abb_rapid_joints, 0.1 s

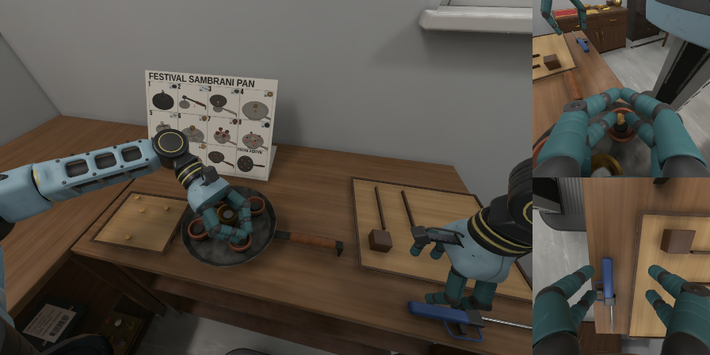R joints 65 74 -53 137 95 -104 59, 334 -247 105, 0 0 -100, 100 4 0, 66, tips 19 -41 132, 19 41 131, -19 41 131, -19 -41 131. L joints 75 67 -82 113 143 -74 5, 337 113 116, -43 -76 -48, -87 50 0, 0, tips 19 5 131, 19 -8 131, -19 -13 132, -19 12 131. Torso joints 549. Base. Head 12 45. Camera 132 17 491, 69 15 -71, 21 -98 0
T_ROB_R: MoveAbsJ [65.1,73.9,-52.9,137.2,94.7,-103.6,59.2], vmax, fine, tool0;
T_ROB_R: g_MoveTo 65.5;
T_ROB_R: Set_thumb [18.6,-40.6,131.5];
T_ROB_R: Set_index [18.6,41.1,130.7];
T_ROB_R: Set_middle [-18.6,41.1,131.2];
T_ROB_R: Set_ring [-18.6,-41.5,131.1];
T_ROB_L: MoveAbsJ [74.6,67.2,-82.0,113.0,143.0,-74.4,4.6], vmax, fine, tool0;
T_ROB_L: g_MoveTo 0.0;
T_ROB_L: Set_thumb [18.6,5.1,130.9];
T_ROB_L: Set_index [18.6,-8.1,131.1];
T_ROB_L: Set_middle [-18.6,-12.6,131.6];
T_ROB_L: Set_ring [-18.6,12.0,131.3];
Set_torso [548.6];
Set_base [0.0,0.0,0.0];
Set_head [12.0,44.9];

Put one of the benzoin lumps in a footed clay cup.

T_ROB_R: g_MoveTo 65.8;
T_ROB_R: Set_thumb [18.6,-40.8,131.5];
T_ROB_R: Set_index [18.6,41.3,130.7];
T_ROB_R: Set_middle [-18.6,41.9,131.1];
T_ROB_R: Set_ring [-18.6,-42.1,131.0];
T_ROB_L: MoveAbsJ [74.3,67.1,-82.2,112.7,142.8,-74.4,4.0], vmax, fine, tool0;
T_ROB_L: Set_thumb [18.6,2.5,129.8];
T_ROB_L: Set_index [18.6,-4.6,129.6];
T_ROB_L: Set_middle [-18.6,-7.4,129.6];
T_ROB_L: Set_ring [-18.6,7.3,129.6];
Set_base [0.0,0.1,0.0];
